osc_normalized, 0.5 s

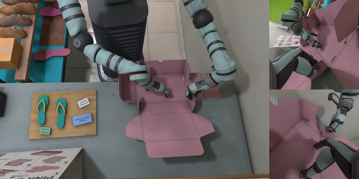R 552 108 13, 4 0 -100, 43 90 2, 81, tips 13 -7 102, 18 89 104, 3 90 105. L 621 252 64, 34 -3 -94, 9 100 0, 0, tips 13 -32 104, 20 -42 105, 4 -43 105. Base. Camera 857 -96 981, -33 10 -94, 18 98 4

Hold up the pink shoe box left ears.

[0.000, 0.000, 0.000, 0.000, 0.000, 0.000, -1.00, 0.000, 0.000, 0.000, 0.000, 0.000, 0.000, -0.001, 0.000, 0.007, -0.259, 0.024, -0.122, 0.000, 0.000, 0.000, 1.00, 0.008, -0.006, 0.001, 0.000, 0.000, 0.000, 0.000, 0.000, 0.000, 0.000, 0.000, 0.000]
